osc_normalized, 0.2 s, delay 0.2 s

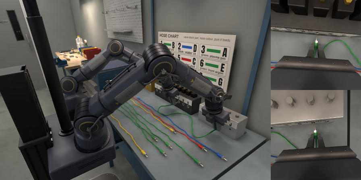R 612 -387 58, 34 0 -94, 0 -100 0, 12. L 612 -74 60, 35 0 -94, 0 -100 0, 12. Base. Camera -25 -769 575, 43 81 -41, 87 -49 -7

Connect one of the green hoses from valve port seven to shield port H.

[0.035, 0.007, -0.005, 0.000, 0.000, 0.000, 1.00, 0.033, -0.004, -0.001, 0.004, 0.004, -0.001, 1.00, 0.000, 0.000, 0.000]
